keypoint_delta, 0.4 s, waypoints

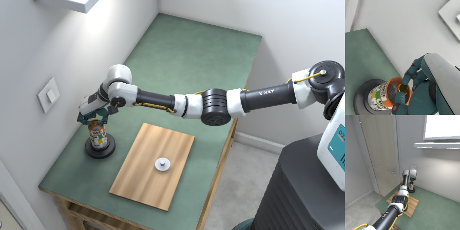R -260 973 778, 0 100 0, -100 0 -7, 7, tips 18 31 107, 18 61 108, 6 45 63, -10 42 56, -22 42 51. Base. Camera 1103, 1 76 65, 100 -1 0

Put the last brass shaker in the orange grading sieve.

R503505501494499500508499501t501521488i504477485m500500501r500501500l500500500 B500500500
